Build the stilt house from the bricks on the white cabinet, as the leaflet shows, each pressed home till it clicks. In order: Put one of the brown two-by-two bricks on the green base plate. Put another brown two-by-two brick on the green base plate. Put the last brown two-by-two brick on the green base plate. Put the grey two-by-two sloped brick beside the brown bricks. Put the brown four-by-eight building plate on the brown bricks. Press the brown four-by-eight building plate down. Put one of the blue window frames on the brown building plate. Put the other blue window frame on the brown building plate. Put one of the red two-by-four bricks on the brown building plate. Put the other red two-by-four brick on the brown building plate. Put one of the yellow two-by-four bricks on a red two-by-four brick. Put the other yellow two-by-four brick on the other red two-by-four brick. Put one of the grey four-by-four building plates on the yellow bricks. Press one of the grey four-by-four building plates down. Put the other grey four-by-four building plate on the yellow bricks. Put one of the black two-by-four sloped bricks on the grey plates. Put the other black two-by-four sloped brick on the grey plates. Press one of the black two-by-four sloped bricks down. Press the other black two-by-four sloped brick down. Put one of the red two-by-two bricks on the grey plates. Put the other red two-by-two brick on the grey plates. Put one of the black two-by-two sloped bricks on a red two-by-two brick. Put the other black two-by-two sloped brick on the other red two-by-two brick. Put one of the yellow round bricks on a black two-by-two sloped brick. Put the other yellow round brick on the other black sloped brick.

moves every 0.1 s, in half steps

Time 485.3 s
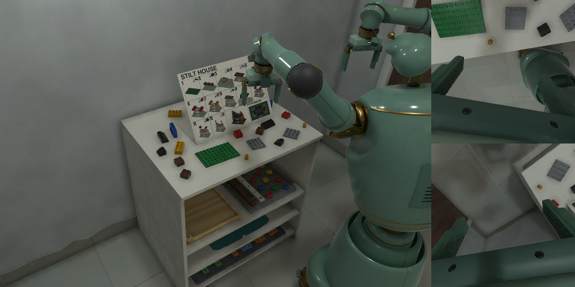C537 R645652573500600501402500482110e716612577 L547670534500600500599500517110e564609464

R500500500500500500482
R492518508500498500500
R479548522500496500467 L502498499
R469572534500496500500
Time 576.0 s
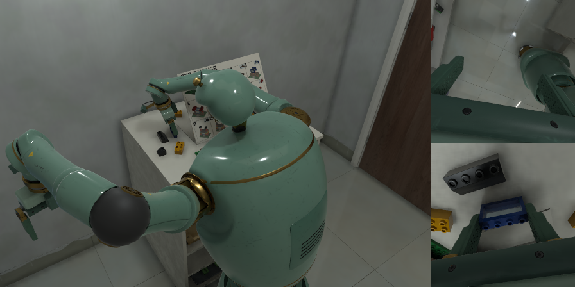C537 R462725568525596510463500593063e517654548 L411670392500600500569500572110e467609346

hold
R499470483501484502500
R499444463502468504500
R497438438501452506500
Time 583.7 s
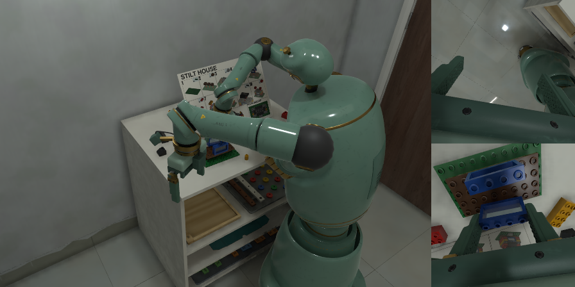C537 R506716539482598506415487449063e554642595 L488670424500600500551500586110e552609392

R499506492517500495500
R499506492522500495500
R499508494520500496500
R501510497516500497500
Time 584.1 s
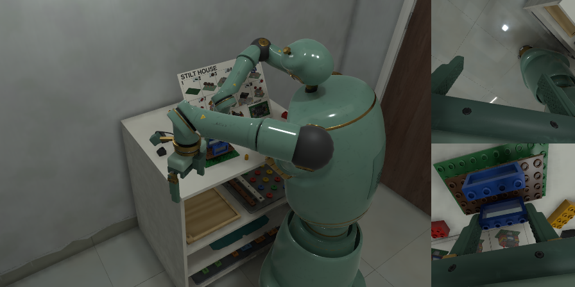C537 R505717538486597520414498448063e550639585 L488670424500600500551500586110e552609392

R502514499
R502518499
R502516499499500498500
hold
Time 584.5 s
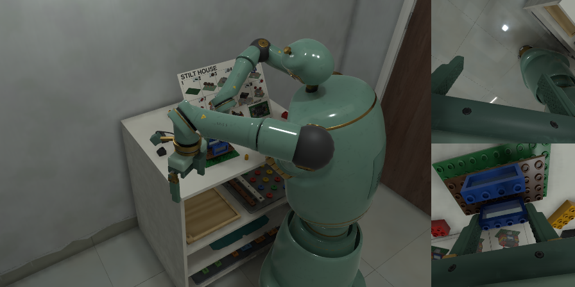C537 R505717538486596523414500448063e549638582 L488670424500600500551500586110e552609392

R503506501
R503500501
R503498501
hold
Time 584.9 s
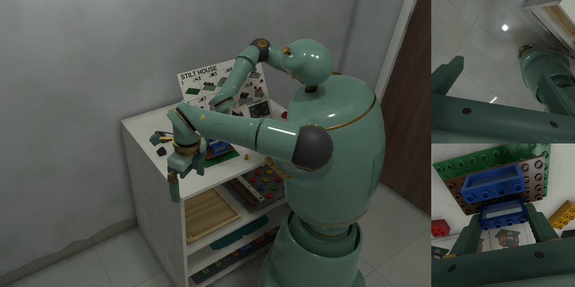C537 R505717538486597522414500448063e549638583 L488670424500600500551500586110e552609392

hold
R500498500
R500498500500500500514
R500498500500500500510
hold
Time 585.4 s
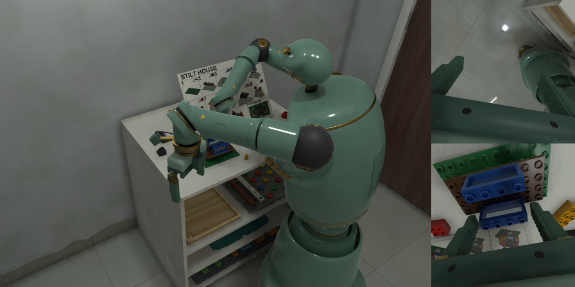C537 R505717538487597522414500448073e549638583 L488670424500600500551500586110e552609392

hold
hold
hold
R507462506
R514424516500502500500
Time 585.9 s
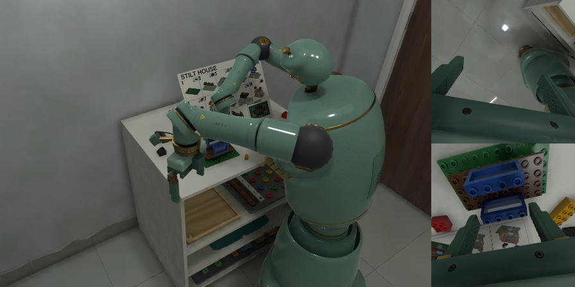C537 R506712539486597522414500448073e550637583 L487670424501600500551500586110e552609392

R530414537497508499500
R548430559497514497509
R558440575494520496500
R562442580494522496500
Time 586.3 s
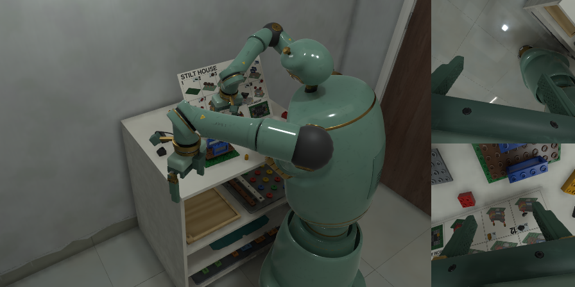C537 R516698551490597520409499458082e561627594 L488670424500600500551500586110e552609392

R564444579494520496500
R563446577494520496500
R561446578494520496500
R562446580496520495500
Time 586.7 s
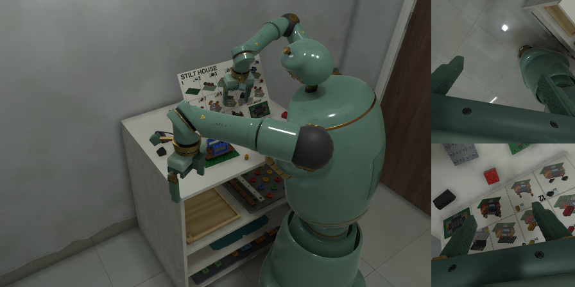C537 R528686567494598516404499471082e579622608 L488670424500600500551500586110e552609392

R561446582496522495500
R555446585495522498500
R546446589495520498500
R539448592495520498500
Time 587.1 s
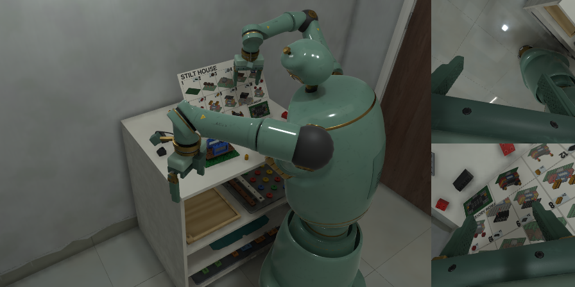C537 R539675585497599513401499485082e599621617 L488670424500600500551500586110e552609392

R532450595495520498500e566516525
R529452599495520498500e555526526
R528456602495522498500e546522519
R525456601495522498500e539516513
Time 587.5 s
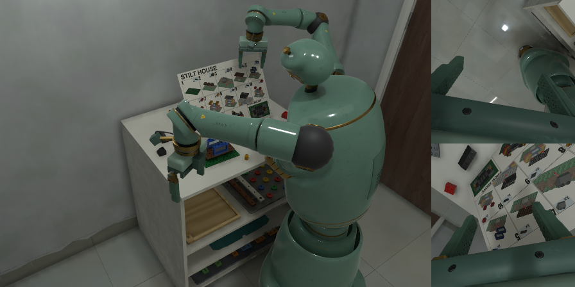C537 R545665605499600508400499500082e612625622 L488670424500600500551500586110e552609392

R525456601495520498500e532510508
R523456601496520500500
R524456603496522500500
R524456603496520500500
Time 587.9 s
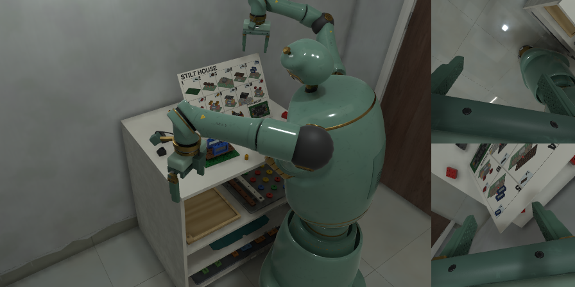C537 R550656626500600503401499514082e618625622 L488670424500600500551500586110e552609392

R526462602496520500500
R523476601497518499500e495498498
R515514592500512500500
R503558580
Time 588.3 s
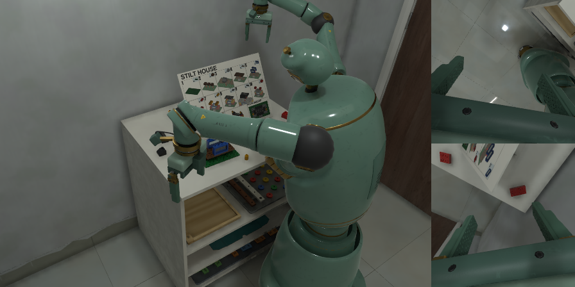C537 R553655645499600500403499524082e617625622 L488670424500600500551500586110e552609392

R495588557
R488604538
R485610526
R485610524
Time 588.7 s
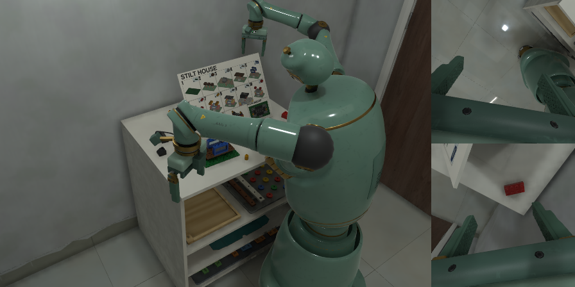C537 R551674653500600501403500524082e617636627 L488670424500600500551500586110e552609392

R485610524500500500500
R486610524
R486610524
R488610523
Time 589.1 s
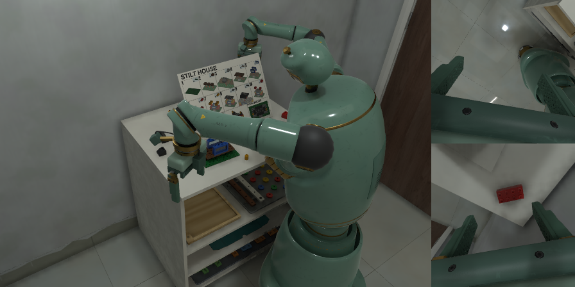C537 R548697658500600500403500524082e614646630 L488670424500600500551500586110e552609392

R487606521
R489602520
R491586515
R495566509
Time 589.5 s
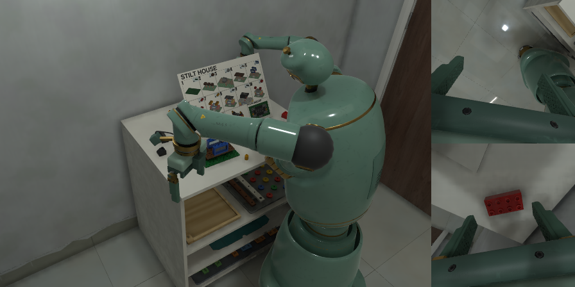C537 R545719662500600500403500524082e611655631 L488670424500600500551500586110e552609392

R497536503
hold
R500500500
R502500499
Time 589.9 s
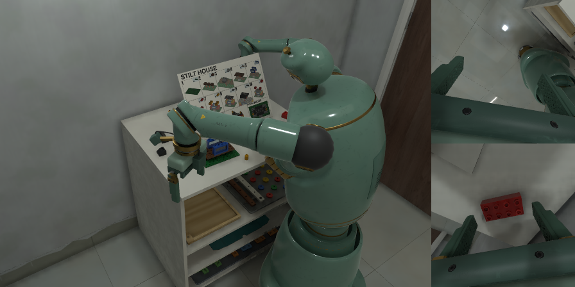C537 R545722662500600501403500524082e610657631 L488670424500600500551500586110e552609392

R502504499
R502520499
R502534499
R502532499
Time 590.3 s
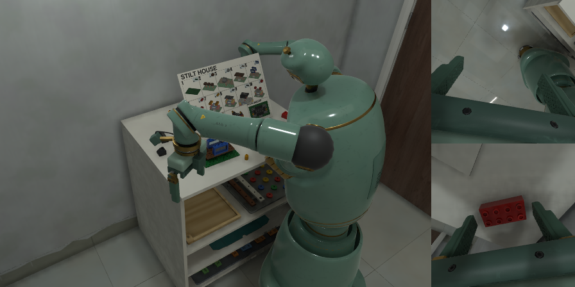C537 R545727662500600501403500524082e610659631 L488670424500600500551500586110e552609392

R502520499
hold
hold
hold
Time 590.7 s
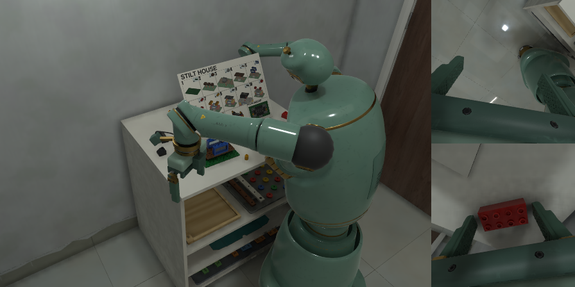C537 R545729662500600501403500524082e610660631 L488670424500600500551500586110e552609392

R500500500500500500460
R500500500500500500460
R500498500500500500460
R500498500500500500490
R500498500500500500490
R502500499500500500490
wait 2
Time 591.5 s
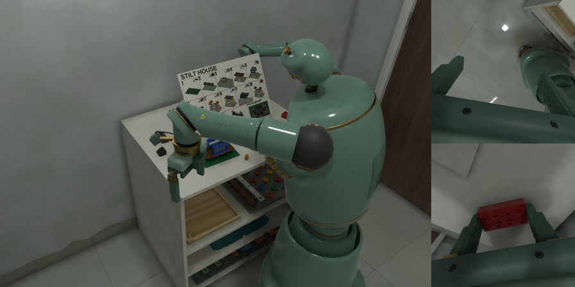C537 R545729662500600501403500524062e610660631 L488670424500600500551500586110e552609392

hold
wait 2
R499458498
R499418498
R502390499
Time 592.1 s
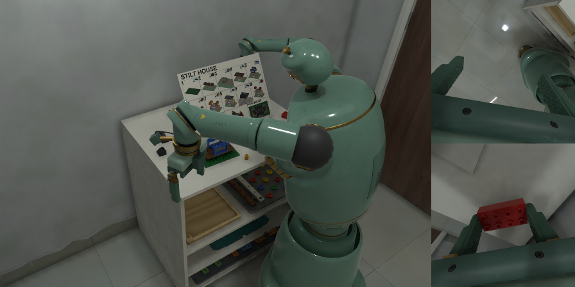C537 R545718662500600501403499524062e611656631 L488670424500600500551500586110e552609392

R502386499
R500382500
R499382498
R501382497
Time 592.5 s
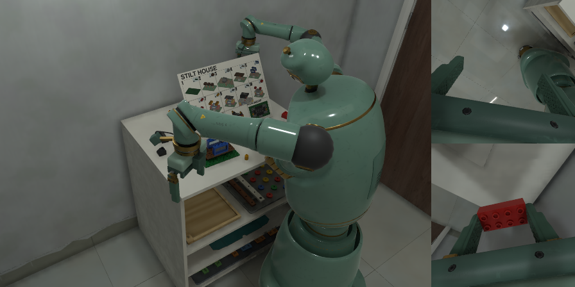C537 R545694662500600501403499524062e610646630 L488670424500600500551500586110e552609392

R502382499
R500384500
R499384498
R498384495
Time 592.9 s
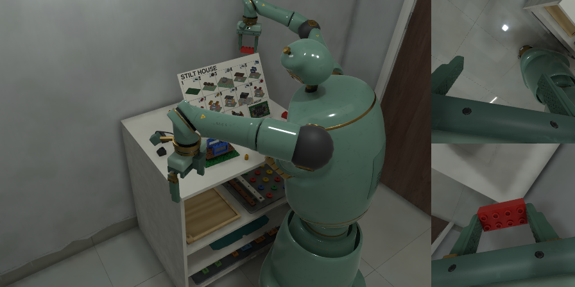C537 R545673662500600500403500524062e606634626 L488670424500600500551500586110e552609392

R499388487
R495408459502502499500
R489434426499506498500
R487468401497512497500
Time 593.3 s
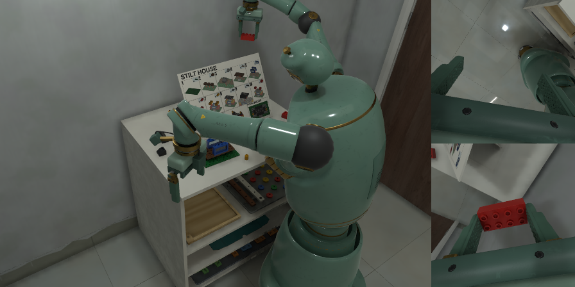C537 R543652651500600501404500527062e603623620 L488670424500600500551500586110e552609392

R486496390495518498500
R484514386495520498500
R484516385493522499500
R483518383493522499500
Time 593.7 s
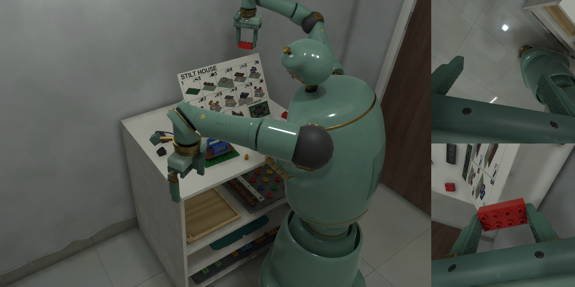C537 R540654631502600498408502539062e606624621 L488670424500600500551500586110e552609392

R482518381493522499500
R481522384493520499500
R482528385491520500500
R484538391491522500500
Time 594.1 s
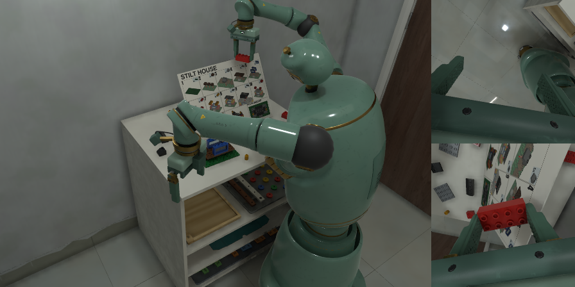C537 R536659604502600494416505554062e602628622 L488670424500600500551500586110e552609392

R484548395493522499500
R484558400493522499500
R482564401492520501500
R485566402492520501500
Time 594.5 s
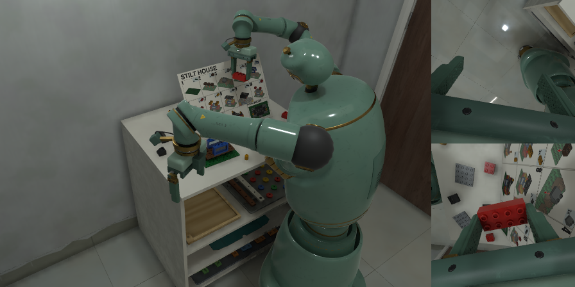C537 R533670586502600490424508564062e594636623 L488670424500600500551500586110e552609392

R486568404492522501500
R486568404492522501500
R486568404492522501500
R486568404492522501500
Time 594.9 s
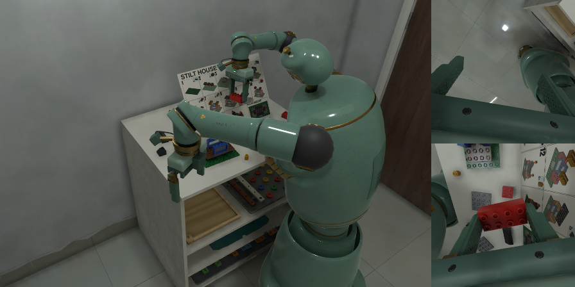C537 R529686564499599486436511576062e582645621 L488670424500600500551500586110e552609392

R485568406492522501500
R483568409493520503500
R487570416495518502500
R491564436495514502500
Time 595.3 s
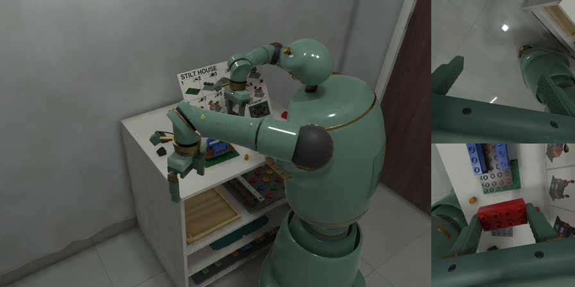C537 R526700546497598483446513583062e570656615 L488670424500600500551500586110e552609392

R496552460496508502500
R498530481
hold
R499502498
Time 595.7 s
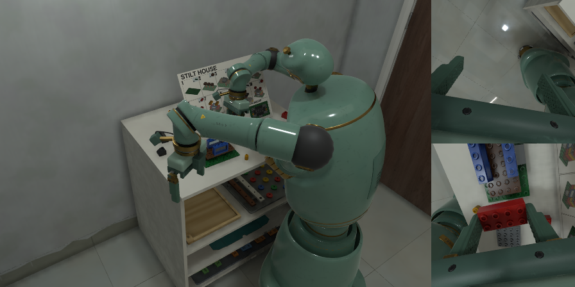C537 R525705543496598482448513584062e567661613 L488670424500600500551500586110e552609392

R500500500
hold
hold
R480502489498500501500
R463508481
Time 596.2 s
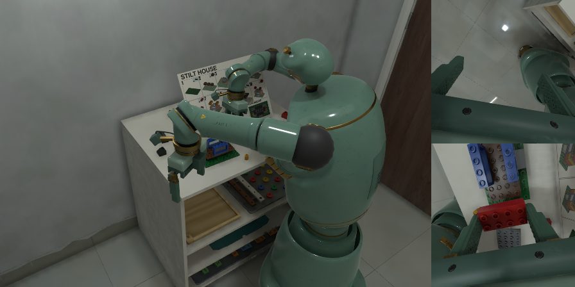C537 R522706541496598481448514584062e566661612 L488670424500600500551500586110e552609392

R471522484499502503500
R489532494e496528495
R500536500
R503536501500500500500
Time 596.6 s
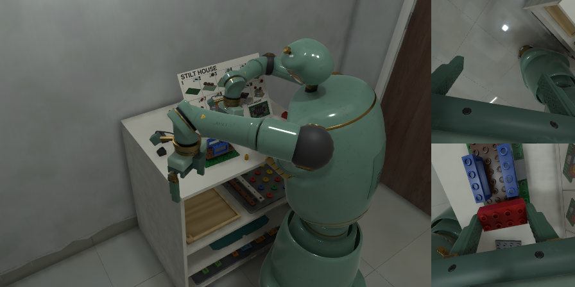C537 R520713540494598481449514585062e564666610 L488670424500600500551500586110e552609392

R502534495
R500528491
R499518494
R499510498
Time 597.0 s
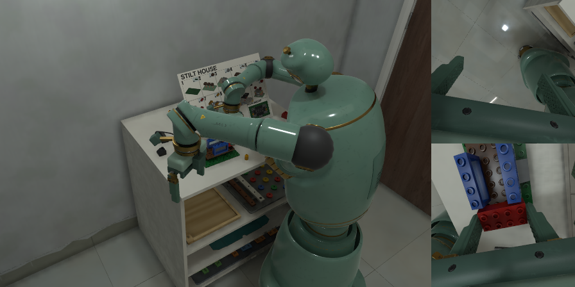C537 R520718539495598481449514585062e563669609 L488670424500600500551500586110e552609392

R502506499
hold
R499500498
R496500495
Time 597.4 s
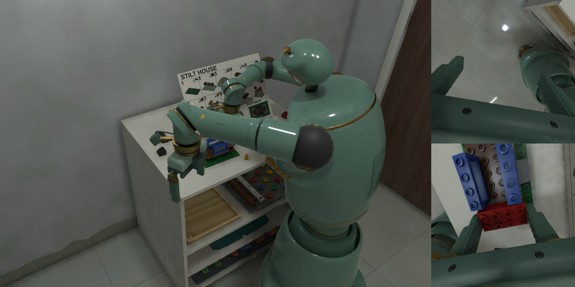C537 R519719539495598481449514585062e563670609 L488670424500600500551500586110e552609392

R497500493
R500500491
R502502490504500500500
R501504493512500497500
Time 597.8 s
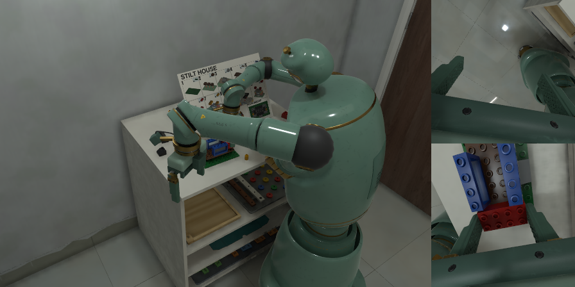C537 R519719537495598482449513585062e562669608 L488670424500600500551500586110e552609392

R500506496517500495500
R500508496520500496500
R501512497520500496500
R502518499515498495500
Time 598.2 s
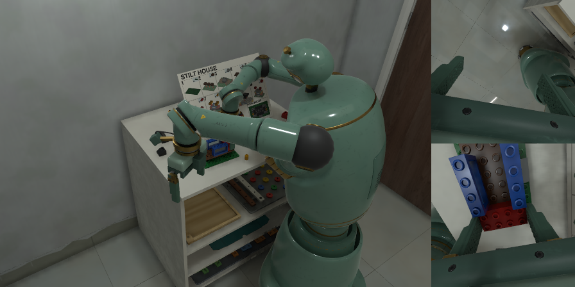C537 R519720537498600497449501586062e556664602 L488670424500600500551500586110e552609392

R502522499509498496500
R502528499
hold
hold
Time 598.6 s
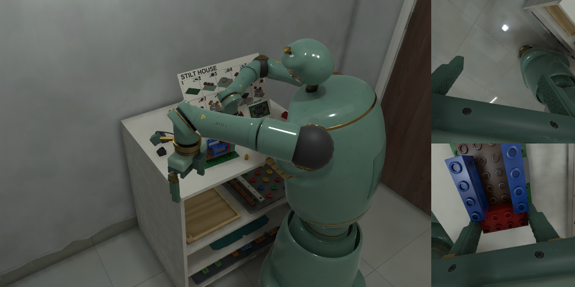C537 R519722536499600500449500586063e555664600 L488670424500600500551500586110e552609392

R503504501
R503494501
R503492501
R502492499
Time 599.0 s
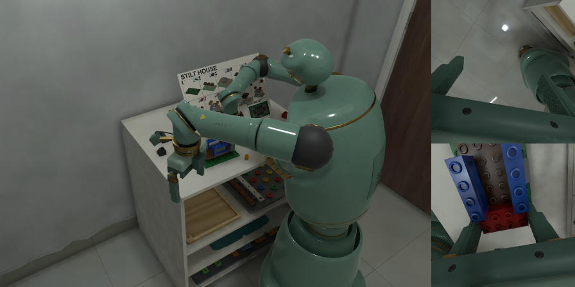C537 R519721537500600500449500586063e555663600 L488670424500600500551500586110e552609392

hold
hold
R500498500500500500514
R502498499500500500510
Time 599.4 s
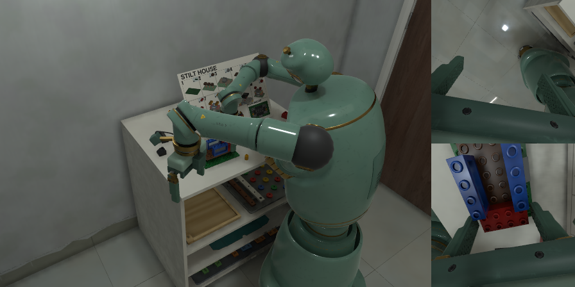C537 R519721536500600500449500586077e555663600 L488670424500600500551500586110e552609392

hold
hold
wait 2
R503466507
R509432516
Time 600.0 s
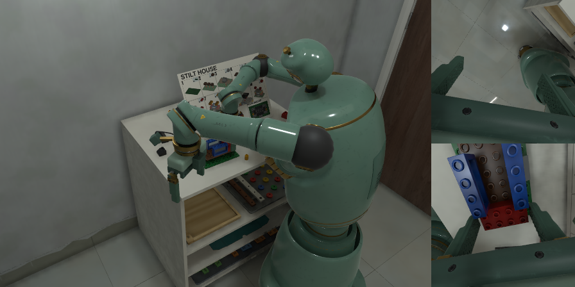C537 R519720536500600500449500586073e555662600 L488670424500600500551500586110e552609392

R521420537
R532428558
R537434573
R540436574
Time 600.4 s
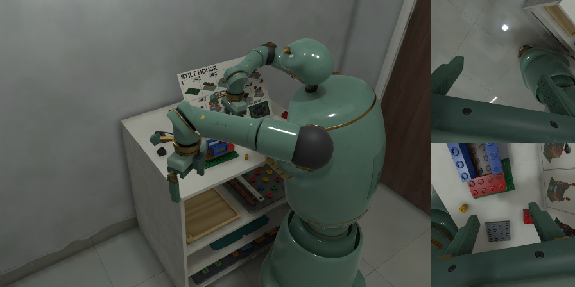C537 R525703548499600500449500586073e564652609 L488670424500600500551500586110e552609392

R540438574
R540438574
R539438577
R539438579
